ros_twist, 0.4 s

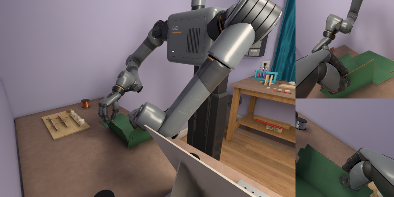R 507 -103 88, 14 14 -98, 99 8 15, 0, tips 17 38 122, 24 54 124, 6 52 124, -13 51 119. L 429 61 98, -35 -31 -89, 2 94 -33, 0, tips 17 -35 123, 24 -49 124, 6 -50 122, -13 -49 121. Base. Camera 780 574 445, -56 -76 -34, -80 60 -2

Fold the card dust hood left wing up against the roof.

right_twist: {linear: {x: -0.012, y: 0.000, z: 0.005}, angular: {x: 0.00, y: -0.04, z: -0.02}}
right_gripper: {position: 0.000}
right_thumb: {thumb_x: 0.000, thumb_y: 0.000, thumb_z: 0.000}
right_index: {index_x: 0.000, index_y: 0.000, index_z: 0.000}
right_middle: {middle_x: 0.000, middle_y: 0.000, middle_z: 0.000}
right_ring: {ring_x: 0.000, ring_y: 0.000, ring_z: 0.000}
left_twist: {linear: {x: 0.000, y: -0.006, z: -0.003}, angular: {x: 0.09, y: 0.01, z: 0.01}}
left_gripper: {position: 0.000}
left_thumb: {thumb_x: 0.000, thumb_y: 0.000, thumb_z: 0.000}
left_index: {index_x: 0.000, index_y: 0.000, index_z: 0.000}
left_middle: {middle_x: 0.000, middle_y: 0.000, middle_z: 0.000}
left_ring: {ring_x: 0.000, ring_y: 0.000, ring_z: 0.000}
cmd_vel: {linear: {x: 0.000, y: 0.000}, angular: {z: 0.000}}
